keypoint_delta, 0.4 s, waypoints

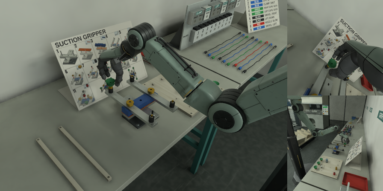R -97 517 747, -2 100 7, -73 -6 68, 47, tips 19 23 149, 31 89 150, 8 90 149, -13 50 74. Base. Camera 669, 4 62 78, 100 -6 0

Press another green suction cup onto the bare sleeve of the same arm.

R577478514502500494504500508t500498500i500501500m500500501r500499506 B500500500
